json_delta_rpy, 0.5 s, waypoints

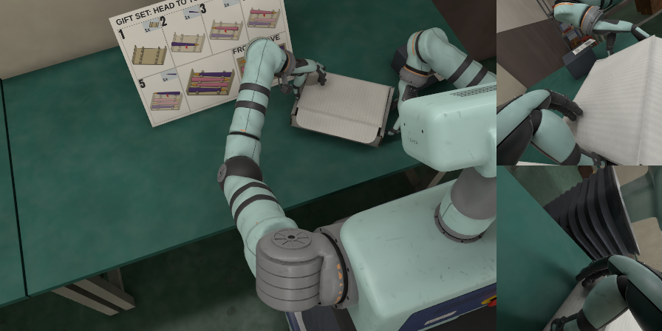R 407 -179 31, 14 28 -95, -89 45 0, 60, tips 15 3 104, 17 75 105, 3 76 105. L 541 -6 76, -19 -12 -98, -27 96 -7, 61, tips 12 -2 105, 18 -76 105, 3 -78 105. Base. Camera -75 312 1065, 42 -9 -90, -32 -95 -5

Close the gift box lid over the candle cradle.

{"right": {"position": {"x": 23.8, "y": 20.9, "z": 1.2}, "rotation": {"roll": 0.1, "pitch": -0.2, "yaw": 17.3}, "grip": 0.76, "thumb": {"thumb_x": -6.4, "thumb_y": -1.4, "thumb_z": 0.3}, "index": {"index_x": 0.0, "index_y": 0.2, "index_z": 0.0}, "middle": {"middle_x": -0.1, "middle_y": 0.2, "middle_z": 0.0}}, "left": {"position": {"x": -34.0, "y": 53.1, "z": 0.4}, "rotation": {"roll": 0.2, "pitch": 0.7, "yaw": 16.6}, "grip": 0.73, "thumb": {"thumb_x": 1.6, "thumb_y": -0.6, "thumb_z": -0.1}, "index": {"index_x": 0.0, "index_y": 0.2, "index_z": 0.0}, "middle": {"middle_x": 0.0, "middle_y": 4.0, "middle_z": 0.0}}}
